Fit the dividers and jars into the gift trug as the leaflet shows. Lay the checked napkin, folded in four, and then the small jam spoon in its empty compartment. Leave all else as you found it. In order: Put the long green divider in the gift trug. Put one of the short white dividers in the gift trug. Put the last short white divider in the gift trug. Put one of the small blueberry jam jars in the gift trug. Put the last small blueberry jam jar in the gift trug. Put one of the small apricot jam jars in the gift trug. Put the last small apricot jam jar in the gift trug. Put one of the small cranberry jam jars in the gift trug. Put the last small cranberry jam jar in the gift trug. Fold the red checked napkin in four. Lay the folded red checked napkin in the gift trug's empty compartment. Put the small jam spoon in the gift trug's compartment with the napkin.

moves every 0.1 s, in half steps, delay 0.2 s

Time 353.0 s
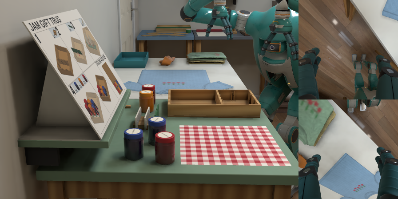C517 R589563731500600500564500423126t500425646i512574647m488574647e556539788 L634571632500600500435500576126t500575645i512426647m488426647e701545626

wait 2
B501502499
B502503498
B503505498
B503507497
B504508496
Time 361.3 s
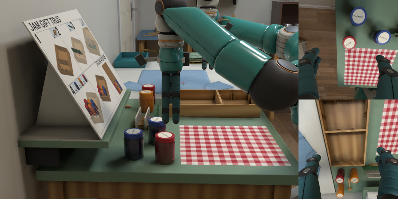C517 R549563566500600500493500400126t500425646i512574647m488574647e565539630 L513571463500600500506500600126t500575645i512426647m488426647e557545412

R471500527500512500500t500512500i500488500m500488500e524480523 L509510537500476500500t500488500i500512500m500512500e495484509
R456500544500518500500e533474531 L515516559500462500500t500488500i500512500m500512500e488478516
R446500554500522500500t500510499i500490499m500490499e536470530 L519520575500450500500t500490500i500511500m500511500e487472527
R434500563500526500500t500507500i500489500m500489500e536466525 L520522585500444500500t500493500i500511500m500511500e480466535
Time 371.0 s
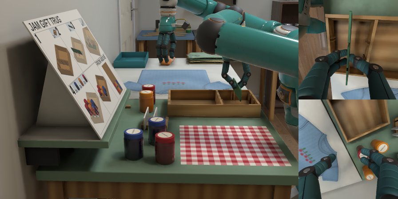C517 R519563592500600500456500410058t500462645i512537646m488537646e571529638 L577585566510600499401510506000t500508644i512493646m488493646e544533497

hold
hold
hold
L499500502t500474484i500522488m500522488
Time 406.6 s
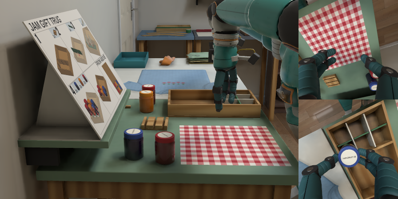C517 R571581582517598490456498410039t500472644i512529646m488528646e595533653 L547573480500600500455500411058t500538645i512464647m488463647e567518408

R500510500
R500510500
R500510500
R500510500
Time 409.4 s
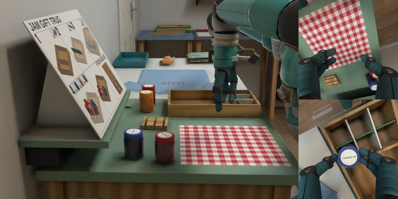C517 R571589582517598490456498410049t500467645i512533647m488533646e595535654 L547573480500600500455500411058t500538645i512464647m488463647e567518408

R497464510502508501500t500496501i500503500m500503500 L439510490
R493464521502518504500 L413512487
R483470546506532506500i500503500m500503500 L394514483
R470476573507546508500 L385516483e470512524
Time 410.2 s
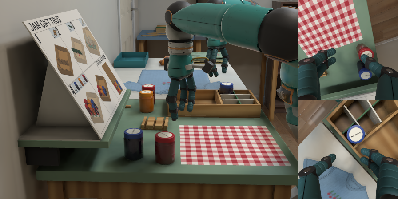C517 R564577599506599492425499434058t500462646i512537647m488537646e614528657 L513578474501600500455500410058t500538645i512463647m488463647e556523416

R472486574511540504500 L416512486
R479490553508530502500 L439508490
R488494530505518503500 L464504495
R494498510
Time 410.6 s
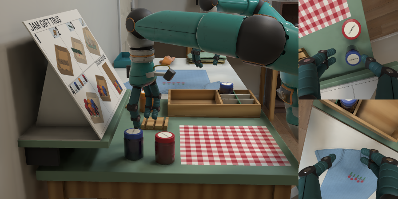C517 R557574616501600498408500461058t500462646i512537647m488537646e619527657 L494581471501600500456500410058t500538645i512463647m488463647e550526422

L497500501
hold
R500500500
L499508502
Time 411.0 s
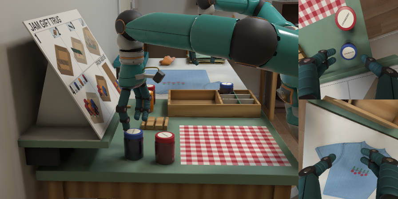C517 R556573620500600500405500468058t500462646i512537647m488537646e619526657 L489582471500600500455500410058t500538645i512463647m488463647e548527425

L498524503502498501500
L498532503
L499530502
L499526502
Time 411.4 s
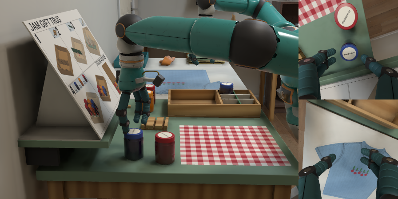C517 R556573620500600500405500468058t500462646i512537647m488537646e619526657 L489586471500600500456500410058t500538645i512463647m488463647e548529425

L500524500
L500518500
hold
L500502500
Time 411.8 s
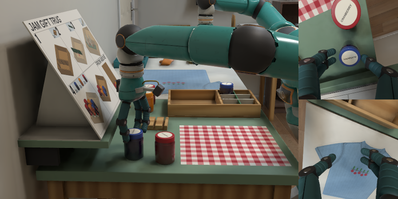C517 R556573620500600500405500468058t500462646i512537647m488537646e619526657 L489591471500600500456500410058t500538645i512463647m488463647e548531424

L500500500t500495500i500505500m500505500
Lt500488500i500512500m500512500
Lt500492500i500508500m500508500
Lt500494499i500504499m500504499
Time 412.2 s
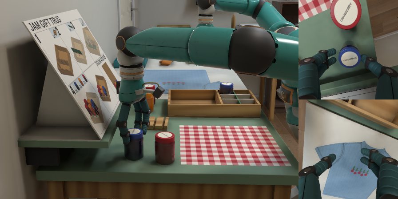C517 R556573620500600500405500468058t500462646i512537647m488537646e619526657 L489591471500600500456500410053t500536645i512466647m488465647e548531424

Lt500485495i500511496m500509497
Lt500474490i500520493m500518494
Lt500474490i500521493m500518494
Lt500470488i500526492m500522493
Lt500471489
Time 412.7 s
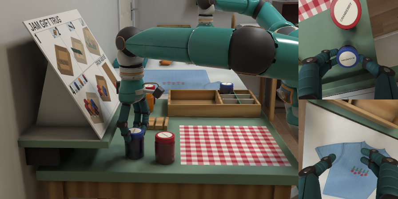C517 R556573620500600500405500468058t500462646i512537647m488537646e619526657 L489592471500600500456500410041t500529644i512471646m488472646e548531424

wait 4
L500498500
hold
hold
L500484500
L502468501500502500500
L515458511499510502500
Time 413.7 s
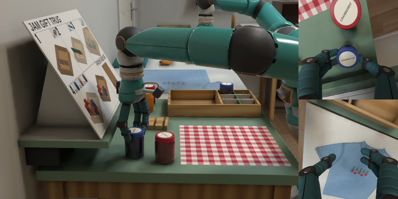C517 R556573620500600500405500468058t500462646i512537647m488537646e619526657 L489591471500600500456500410040t500529644i512471646m488473646e548531424

L530454524500520500500
L549448540500530500500e512466500
L564444553500536500500e512462502
L574442561500538500500e508470507
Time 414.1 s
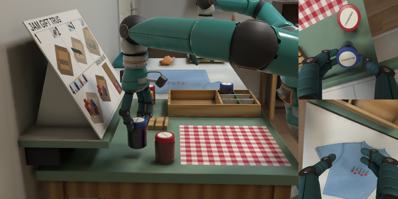C517 R556573620500600500405500468058t500462646i512537647m488537646e619526657 L493582475499600501447500415040t500529644i512471646m488473646e549525424

L578442565499540497500e505474512
L581448567499540497500
L585460569501540498500
L588476571501540498500
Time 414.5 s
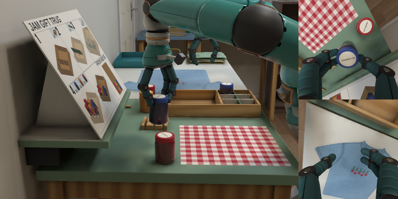C517 R556573620500600500405500468058t500462646i512537647m488537646e619526657 L507571486499600500427500431040t500529644i512471646m488473646e551520425

L589490574500540500500
L589498574500540500500
L591498575501540498500e487482550
L585498577499540497500e487480559
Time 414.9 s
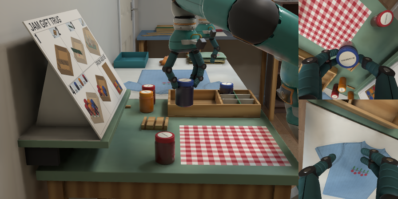C517 R556573620500600500405500468058t500462646i512537647m488537646e619526657 L528566504499600500409500460040t500529644i512471646m488473646e549516433

L581500581499540497500e484482572
L576500589501540498500
L567498592501538498500
L564498597501540498500
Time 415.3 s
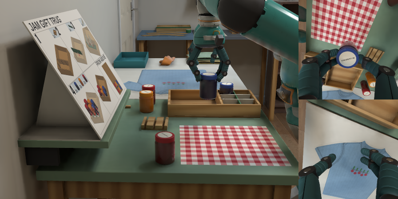C517 R556573620500600500405500468058t500462646i512537647m488537646e619526657 L547566521501600500401501489040t500529644i512471646m488473646e546512449

L563498599500540500500
L563500599500540500500
L563500599503538499500
L562500598503538499500
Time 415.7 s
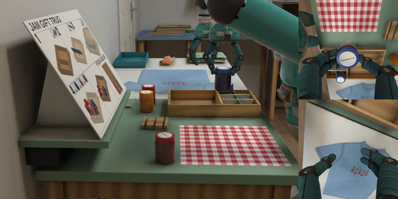C517 R556573620500600500405500468058t500462646i512537647m488537646e619526657 L559566540501600499401501515040t500529644i512471646m488473646e545511466

L563498596500540500500
L563500599500540500500
L561504595501540498500
L553524581503542499500
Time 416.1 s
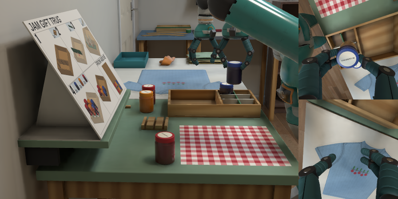C517 R556573620500600500405500468058t500462646i512537647m488537646e619526657 L575566564501600499412502547040t500529644i512471646m488473646e552511496

L539546561502540501500
L520550534500532500500
L508542514501520498500
L501524503503510499500
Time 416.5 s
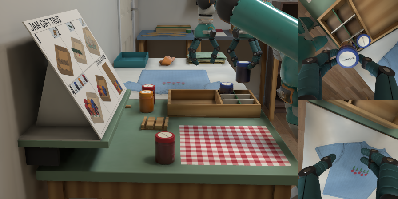C517 R556573620500600500405500468058t500462646i512537647m488537646e619526657 L585571579501600499427502569040t500529644i512471646m488473646e558516509

hold
hold
hold
L500500500499498502500
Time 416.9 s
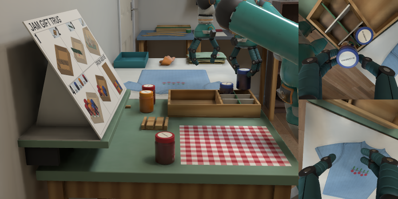C517 R556573620500600500405500468058t500462646i512537647m488537646e619526657 L586577580501600499435502576040t500529644i512471646m488473646e558519511

L497504501
L497506501499498502500
L499508502
L500510500
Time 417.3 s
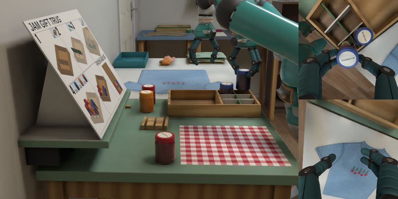C517 R556573620500600500405500468058t500462646i512537647m488537646e619526657 L585578581501600499434501575040t500529644i512471646m488473646e558519512

L500510500
L500510500
L500510500
L500510500
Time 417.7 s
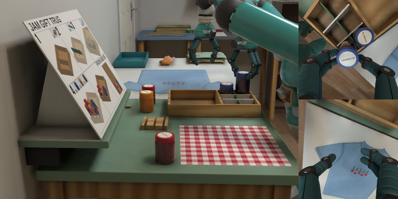C517 R556573620500600500405500468058t500462646i512537647m488537646e619526657 L585580581500600499434501575040t500529644i512471646m488473646e558520512

L500510500
L500510500
L500510500
L500510500
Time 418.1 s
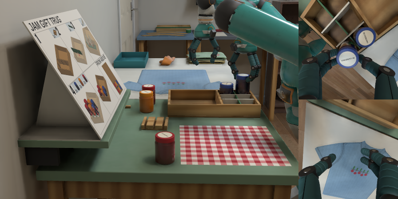C517 R556573620500600500405500468058t500462646i512537647m488537646e619526657 L585582581500600498434501575040t500529644i512471646m488473646e557521512

L500510500
L500510500
L500508500
L500508500
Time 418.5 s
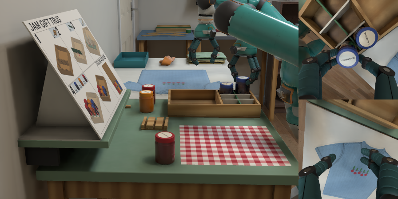C517 R556573620500600500405500468058t500462646i512537647m488537646e619526657 L585585581500600499434501575040t500529644i512471646m488473646e557523512

L500510500
L500510500
L500510500
L500510500
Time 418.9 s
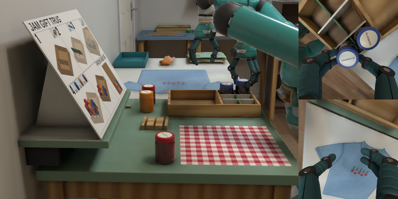C517 R556573620500600500405500468058t500462646i512537647m488537646e619526657 L585587581500600498434501575040t500529644i512471646m488473646e556524513

L500510500
L500510500
L500510500
L500508500
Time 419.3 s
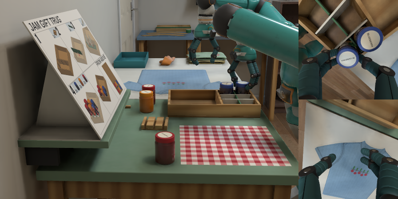C517 R556573620500600500405500468058t500462646i512537647m488537646e619526657 L585589581500600499434501575040t500529644i512471646m488473646e556525513

hold
hold
L500500500
hold
L500500500
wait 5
Lt500479493i500519495m500515496
Lt500494498i500506499m500504499
Lt500501500i500499500m500499500
Lt500502500i500498500m500498500
Lt500503500i500497500m500497500
hold
Li500498500m500498500
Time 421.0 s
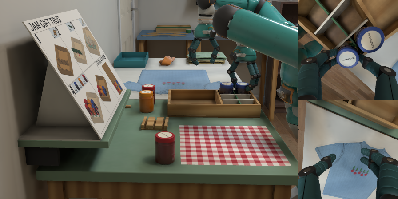C517 R556573620500600500405500468058t500462646i512537647m488537646e619526657 L585590581500600499434501575046t500532644i512468646m488470646e556525513

Lt500501500m500498500
R497500498 L500496500t500502501m500497501
R478502490 L500484500
R455504481503500499500 L498472496t500504501i500497501m500496501
R430506474504500500500 L486468485
R410508464506500501500 L472468468t500503500i500497500m500497500
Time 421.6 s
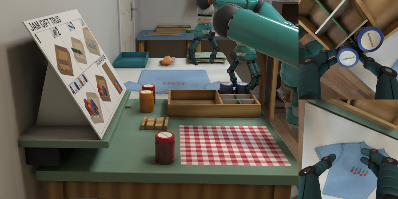C517 R553574618500600500405500468058t500462646i512537647m488537646e612528657 L585588581500600498434501575051t500535645i512466646m488466647e556524512

R398508457507500504500 L455476446
R391510456507502504500 L437484429502500501500
R391510456508502502500e389528448 L427486419
R391510456508500502500e398514437 L426486416
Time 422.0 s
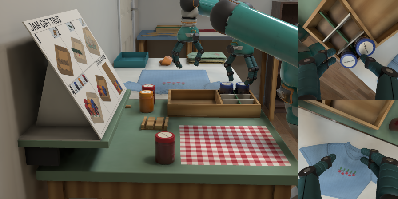C517 R536575612499600504405500468058t500462646i512537647m488537646e593535653 L580582574500600499434501575057t500538645i512463647m488463647e552522505

R391508456507498504500e411496430 L427486414
R393508457507500504500e418494425 L426488416
R390506458507500504500 L424486415
R390508458507500504500 L426486416500502500500
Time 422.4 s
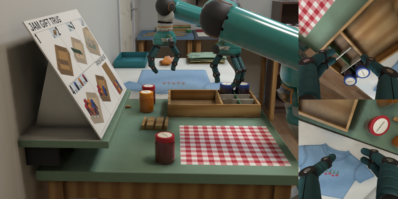C517 R509577602498600509405501468058t500462646i512537647m488537646e566538636 L561579554500600500434500575058t500538645i512463646m488463647e541522479

R392510459509500505500 L426488416
R396508461 L428486420
R410506467506498506500 L440488431
R427506474 L453492445
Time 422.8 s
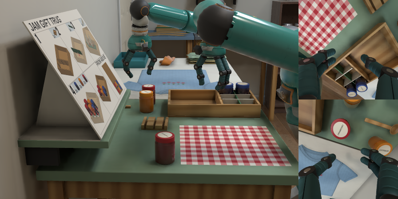C517 R488579594497599514405502469058t500462646i512537647m488537646e553539619 L547577538500600500434500575058t500538645i512463646m488463647e539523463

R440504480504500505500 L462492458
R457502487 L471494470
R468500491503500502500 L480498479
R478500494503500502500 L486498485
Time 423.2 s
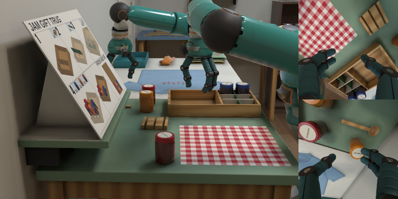C517 R470580587495599517405501469058t500462646i512537647m488537646e544537591 L535574524500600500434500575058t500538645i512463646m488463647e540525449

R487500495e501494434 L491498488
Re501496470
hold
hold
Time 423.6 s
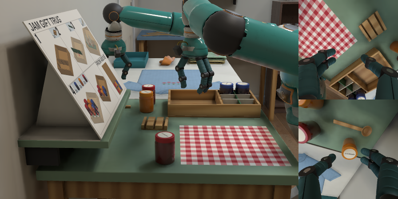C517 R467581586495598518405501469058t500462646i512537647m488537646e543536578 L532574521500600500434500575058t500538645i512463646m488463647e540525447

hold
hold
R497514510500498500500e500506484
R493528517e498514499
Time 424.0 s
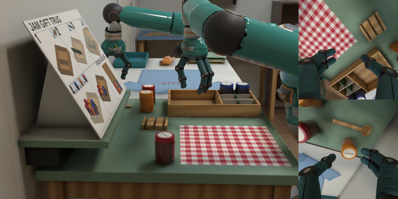C517 R466581586494598518405500469058t500462646i512537647m488537646e543536578 L532574521500600500434500575058t500538645i512463646m488463647e540525447

R492532514
R494528510
R497526505e498514512
R496524502e499514522 L500500500
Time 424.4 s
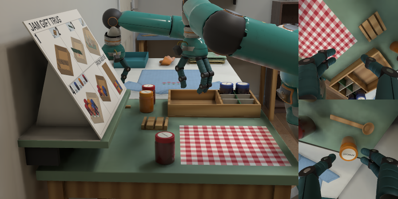C517 R465586589494598518405500468058t500462646i512537647m488537646e543538578 L532574521500600500434500575058t500538645i512463646m488463647e540525447

R498516503e501510519
R499506502500500500500e497502510
Re501498503
Rt500504500i500496500m500496500
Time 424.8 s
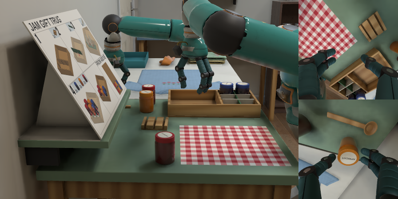C517 R465590589494598518405500468058t500462646i512537647m488537646e543541582 L532574521500600500434500575058t500538645i512463646m488463647e540525447

Rt500512500i500488500m500488500
Ri500488500m500488500
Rt500508498i500494499m500494499
Rt500517494i500488496m500490497
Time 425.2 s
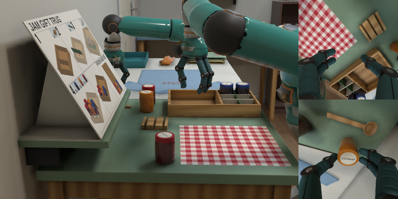C517 R465590589494598518405500468045t500469646i512531647m488530647e543541582 L532574521500600500434500575058t500538645i512463646m488463647e540525447

Rt500528489i500479493m500481494
R500498500t500529488i500477493m500479493
Rt500530488i500474492m500476493
hold
